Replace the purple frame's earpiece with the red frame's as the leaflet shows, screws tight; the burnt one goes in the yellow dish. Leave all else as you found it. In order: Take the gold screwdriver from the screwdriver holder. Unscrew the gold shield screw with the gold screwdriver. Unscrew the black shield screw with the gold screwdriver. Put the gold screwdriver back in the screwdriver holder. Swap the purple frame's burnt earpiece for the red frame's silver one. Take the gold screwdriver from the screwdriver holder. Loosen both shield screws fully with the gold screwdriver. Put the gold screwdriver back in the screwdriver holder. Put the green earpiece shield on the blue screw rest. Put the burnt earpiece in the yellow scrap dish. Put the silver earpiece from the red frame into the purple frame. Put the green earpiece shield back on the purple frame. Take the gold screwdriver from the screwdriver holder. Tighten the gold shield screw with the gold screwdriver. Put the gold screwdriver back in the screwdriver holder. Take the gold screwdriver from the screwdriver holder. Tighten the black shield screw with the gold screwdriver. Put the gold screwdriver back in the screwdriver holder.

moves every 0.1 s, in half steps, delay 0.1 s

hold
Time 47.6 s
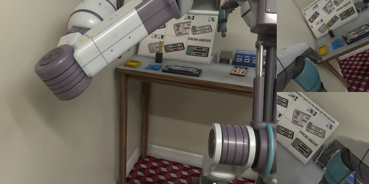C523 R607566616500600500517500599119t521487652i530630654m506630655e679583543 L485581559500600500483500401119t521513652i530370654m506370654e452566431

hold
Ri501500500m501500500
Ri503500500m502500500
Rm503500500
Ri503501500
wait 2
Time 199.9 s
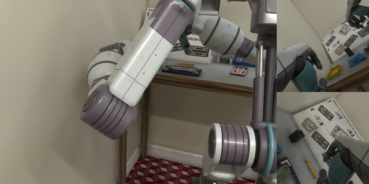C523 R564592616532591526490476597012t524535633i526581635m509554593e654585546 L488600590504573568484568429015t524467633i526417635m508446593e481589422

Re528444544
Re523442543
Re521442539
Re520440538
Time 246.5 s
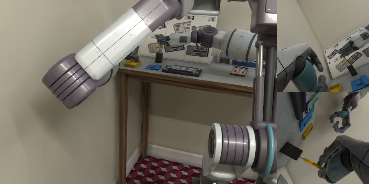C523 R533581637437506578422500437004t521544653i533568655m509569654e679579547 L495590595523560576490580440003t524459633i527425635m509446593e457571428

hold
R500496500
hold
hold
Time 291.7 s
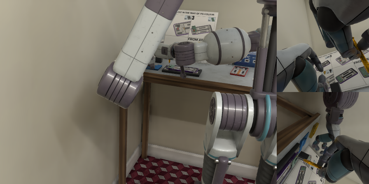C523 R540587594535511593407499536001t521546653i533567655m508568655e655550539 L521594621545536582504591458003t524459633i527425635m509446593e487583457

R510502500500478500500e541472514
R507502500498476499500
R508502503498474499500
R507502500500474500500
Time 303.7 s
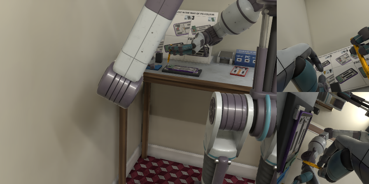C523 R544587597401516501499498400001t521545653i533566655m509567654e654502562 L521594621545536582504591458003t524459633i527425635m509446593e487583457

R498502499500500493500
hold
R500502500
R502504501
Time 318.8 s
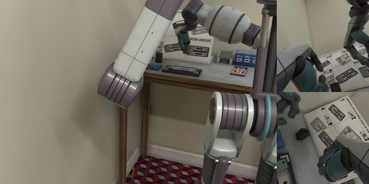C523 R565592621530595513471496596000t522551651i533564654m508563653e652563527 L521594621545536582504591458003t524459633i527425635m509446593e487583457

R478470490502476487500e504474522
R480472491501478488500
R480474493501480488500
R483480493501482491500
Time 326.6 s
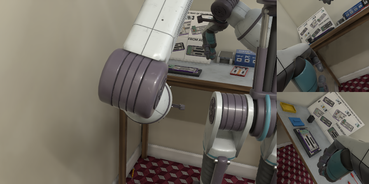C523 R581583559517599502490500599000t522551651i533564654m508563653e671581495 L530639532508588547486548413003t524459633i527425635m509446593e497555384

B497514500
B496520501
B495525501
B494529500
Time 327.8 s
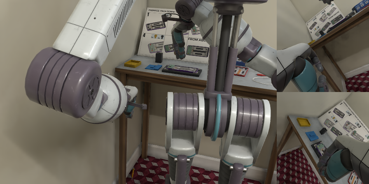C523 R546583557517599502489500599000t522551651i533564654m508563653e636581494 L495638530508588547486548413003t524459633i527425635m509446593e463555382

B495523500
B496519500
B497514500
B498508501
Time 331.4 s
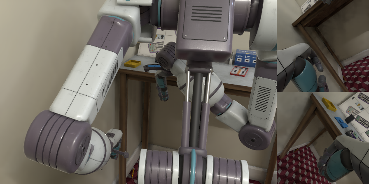C523 R533634556517599501489501599000t522551651i533564654m508563653e617641494 L482689528508588546486547413003t524459633i527425635m509446593e458592387

R499544502e498542499 L502542501e502538504
R500544500e498542499 L502542501e502538504
R500544500e500542500 L499544502e502538504
R502540501e499542502 L499540502e501538506
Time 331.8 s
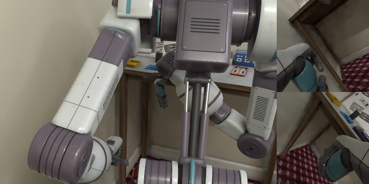C523 R533643557516599501489500599000t522551651i533564654m508563653e617650494 L482698529508588546486547413003t524459633i527425635m509446593e459600388

R502534501e494542505 L500534503e500534503
R499524502e493534507 L500524503e499526502
R499514502 L499516502503500500500
R500506500501500498500 L500508500
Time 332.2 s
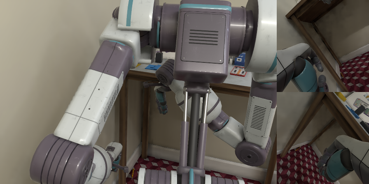C523 R533650557516599501489500599000t522551651i533564654m508563653e617659495 L482705529508588546486547413003t524459633i527425635m509446593e459607388

hold
R500502500500500500500
hold
L500500500
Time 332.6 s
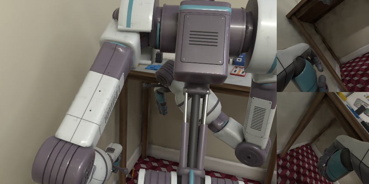C523 R533651557517599502489500599000t522551651i533564654m508563653e617659495 L482706529508588548486548414003t524459633i527425635m509446593e460608389

R500504500
R500522500506502502500
R503542502512504504500
R505554506517506504500e542506464
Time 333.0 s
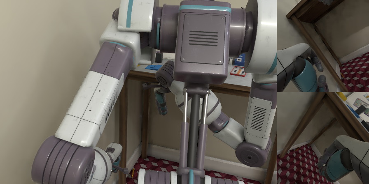C523 R533652557516599503490498599000t522551651i533564654m508563653e618659494 L482706530508588547486548413003t524459633i527425635m509446593e459608388

R506558509517506504500
R504562512518506505500
R506562519520508507500e543494467
R508560523520508507500
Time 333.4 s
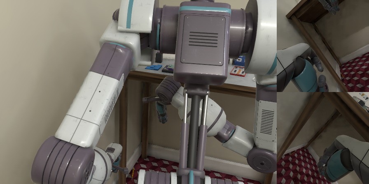C523 R534664560514598514495486599000t522551651i533564654m508563653e626660486 L482706530508588547486548413003t524459633i527425635m509446593e459608388

R508556527518506505500
R508548530517506504500
R509538533517506504500e519496494
R510532538515506506500
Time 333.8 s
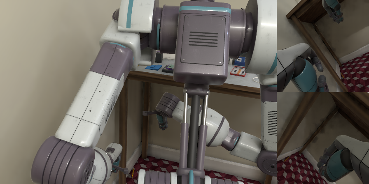C523 R536676566512596526501474596000t522551651i533564654m508563653e632659481 L482706530508588547486548413003t524459633i527425635m509446593e459608388

R512528545515506506500
R513528551517506504500e513494509
R514526556517504504500
R515524562514504505500
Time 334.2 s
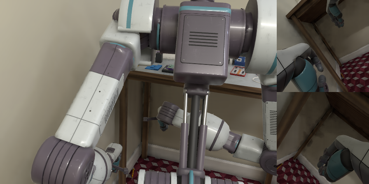C523 R538682576510593536506463593000t522551651i533564654m508563653e635658482 L482706529508588547486548413003t524459633i527425635m509446593e459608388

R517522563512504504500e505496521
R515520566512504504500
R514518571510504502500e498496530
R515514574509504504500
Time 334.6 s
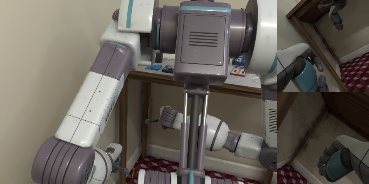C523 R541687590509589545510455589000t522551651i533564654m508563653e636657486 L482706530508588547486548413003t524459633i527425635m509446593e459608388

R516510572508502503500e498494535
R517506570506502502500
R517500570506502502500e498490538
R513500562506502502500
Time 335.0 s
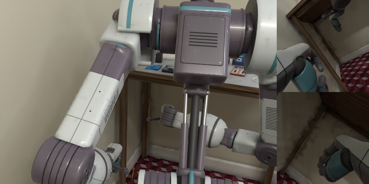C523 R544689606509587549513450586000t522551651i533564654m508563653e634656493 L482706529508588547486548413003t524459633i527425635m509446593e459608388

R511500554
R506500533502500501500
hold
hold
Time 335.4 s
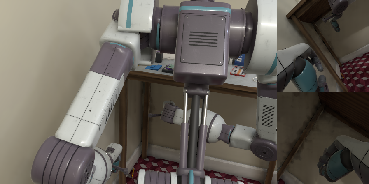C523 R547689617508585551514448584000t522551651i533564654m508563653e633655499 L482706530508588547486548413003t524459633i527425635m509446593e459608388

hold
R500502500
R500506500 L500504500
R501516498e505510503 L500512500e493508503
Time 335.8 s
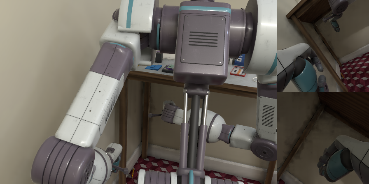C523 R547689617508585552514448584000t522551651i533564654m508563653e633655499 L482706529508588547486548413003t524459633i527425635m509446593e459608388

R500524497e505522503 L500522500e493516503
R500532497e502532501 L498530499e498524503
R500536500e500538500 L501536498497500500500e500530503
R500546500e498544499 L501544498e502536504
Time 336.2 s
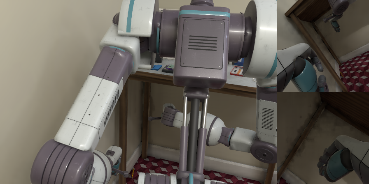C523 R547694617508585552514448584000t522551651i533564654m508563653e634659499 L482710529508588547486548413003t524459633i527425635m509446593e459611389

R500552500e497546498 L500552500500500500500e504540508
R500550500e498546499 L498550499e503538507
R500546500500500500500e500546500 L500546500e503536507
R500542500e500546500 L500542500e501536506
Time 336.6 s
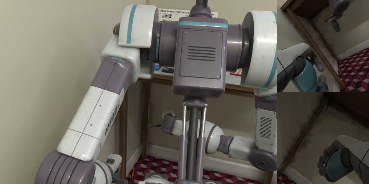C523 R547705617508585551514448584000t522551651i533564654m508563653e634668499 L482721529508588547486547413003t524459633i527425635m509446593e459620390

R500542500e500546500 L500542500e501534506
R500542500e502546501 L500538500e502532504
R500542500e502546501 L500540500e504534505
R500540500e502546501 L500540500e502534504
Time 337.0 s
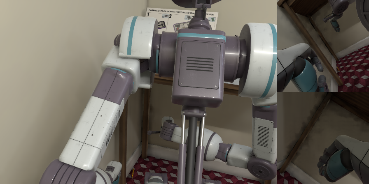C523 R547714617508585551514448584000t522551651i533564654m508563653e634678499 L482730529508588547486547413003t524459633i527425635m509446593e460627392

R500540500e502548501 L500540500e501534506
R500542500e502550501 L500542500e501534506
R500544500e502550501 L500544500e503536507
R500542500e502548504 L500542500e503536507
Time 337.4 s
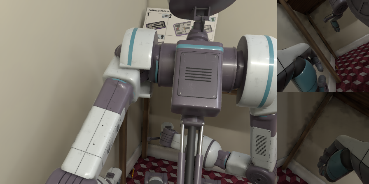C523 R547723617508585551514448584000t522551651i533564654m508563653e634689499 L482739529508588547486547413003t524459633i527425635m509446593e460634393

R500540500e502548504 L500540500e504534505
R500542500e500550503 L500540500e503534507
R500540500e500550503 L499540502e503534507
R502540501e500548503 L500540503e503534507
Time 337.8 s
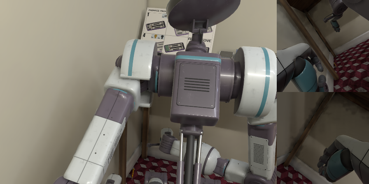C523 R547733617508585551514448584000t522551651i533564654m508563653e634699500 L482748529508588547486547413003t524459633i527425635m509446593e461642394

R502540501e500548503 L502542501e503534507
R500540500e500548503 L500542500e503534507
R499538502e500548503 L500540500e503534507
R499538502e502546504 L500540503e503534507
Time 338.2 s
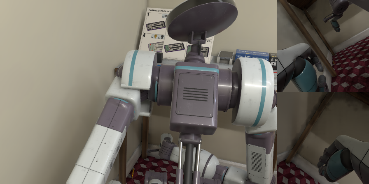C523 R547741617508585551514448584000t522551651i533564654m508563653e635710500 L482757529508588547486547413003t524459633i527425635m509446593e461649396

R500540503e502544504 L500542503e501534508
R500538503e502542504 L499540502e501534508
R499536502e500540503 L500538500e503532507
R500536500e500538503 L500538500e503532507
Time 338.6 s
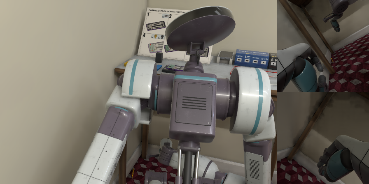C523 R547750617508585551514448584000t522551651i533564654m508563653e635719501 L482766529508588547486547413003t524459633i527425635m509446593e462657397

R500536500e502536501 L502538501e501532508
R500532500e502532504 L502534501e501528506
R500526500e502526504 L500526500e499522504
R500516500 L498516499
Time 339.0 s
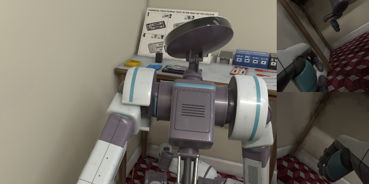C523 R547757617508585551514448584000t522551651i533564654m508563653e635727502 L482774530508588547486547413003t524459633i527425635m509446593e462663399

R500510500 L500508500
R500504500 L500504500
hold
hold
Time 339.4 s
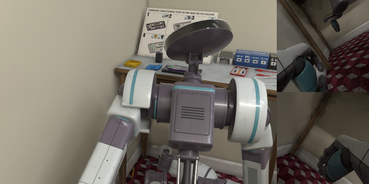C523 R547759617508585551514448584000t522551651i533564654m508563653e635729502 L482776530508588547486547413003t524459633i527425635m509446593e462665399

Rt500504499
Rt510507499i502508502m501503501
Rt537522492i507543504m502527509
Rt554538477i510582490m503578505
Rt548550460i503595468m498608481
Rt519553451i500564468m496586470
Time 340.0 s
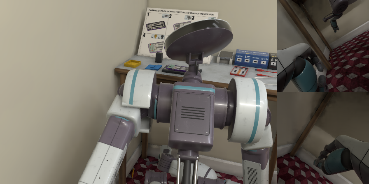C523 R547759617508585551514448584012t558570644i540608658m511597663e635729502 L482776530508588547486547413003t524459633i527425635m509446593e462665399

Rt498542459i495529478
Rt494521479
Rt492507496i499501498m499500499
Rt494493511i501489510m499453522
